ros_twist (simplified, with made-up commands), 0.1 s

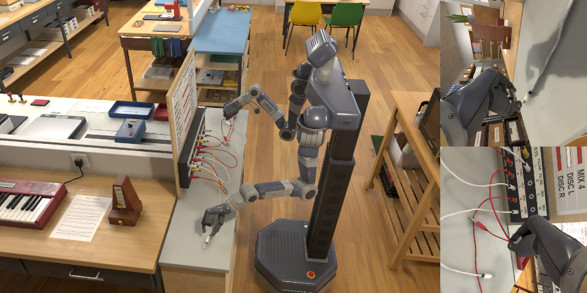R 467 -280 139, 30 -40 -87, 80 61 0, 0, tips 15 40 124, 16 52 126, 6 45 63, -10 43 56, -22 42 51. L 476 464 48, 24 67 -70, -97 22 -11, 13, tips 15 -27 124, 15 -66 125, 7 -44 75, -10 -40 66, -22 -39 59. Base. Camera 316 1390 1222, 9 -79 -61, -99 -11 -1

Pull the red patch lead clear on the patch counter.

right_twist: {linear: {x: 0.065, y: -0.027, z: 0.138}, angular: {x: -0.01, y: 0.00, z: 0.35}}
right_gripper: {position: 0.001}
right_thumb: {thumb_x: 0.000, thumb_y: 0.000, thumb_z: 0.000}
right_index: {index_x: 0.000, index_y: 0.000, index_z: 0.000}
right_middle: {middle_x: 0.000, middle_y: 0.000, middle_z: 0.000}
right_ring: {ring_x: 0.000, ring_y: 0.000, ring_z: 0.000}
right_little: {little_x: 0.000, little_y: 0.000, little_z: 0.000}
left_twist: {linear: {x: 0.000, y: 0.000, z: 0.000}, angular: {x: 0.00, y: 0.00, z: 0.00}}
left_gripper: {position: 0.013}
left_thumb: {thumb_x: 0.000, thumb_y: 0.000, thumb_z: 0.000}
left_index: {index_x: 0.000, index_y: 0.000, index_z: 0.000}
left_middle: {middle_x: 0.000, middle_y: 0.000, middle_z: 0.000}
left_ring: {ring_x: 0.000, ring_y: 0.000, ring_z: 0.000}
left_little: {little_x: 0.000, little_y: 0.000, little_z: 0.000}
cmd_vel: {linear: {x: 0.000, y: 0.000}, angular: {z: 0.00}}
